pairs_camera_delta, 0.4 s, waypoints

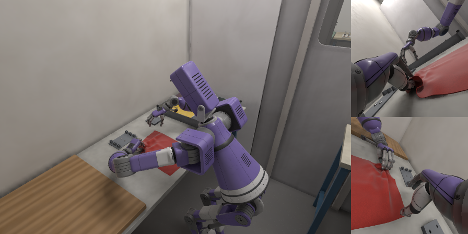R -146 57 1584, -21 87 45, -92 -3 -38, 69, tips 15 5 124, 21 89 125, 4 89 125, -13 89 122. L -225 197 1464, 31 22 93, -25 96 -15, 6, tips 15 -33 124, 21 -53 126, 4 -56 126, -13 -53 122. Base. Camera 1760, -2 -85 -52

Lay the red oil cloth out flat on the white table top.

R: grip=+1 thumb thumb_x=+0 thumb_y=+0 thumb_z=+0 index index_x=+0 index_y=+0 index_z=+0 middle middle_x=+0 middle_y=-1 middle_z=+0 ring ring_x=+0 ring_y=+0 ring_z=+0 | L: position x=-1 y=-1 z=-1 grip=-6 thumb thumb_x=+0 thumb_y=-6 thumb_z=+0 index index_x=+0 index_y=+6 index_z=-2 middle middle_x=+0 middle_y=+8 middle_z=+0 ring ring_x=+1 ring_y=+6 ring_z=+0 | base forward=+0 left=+0 turn_left=+0.0
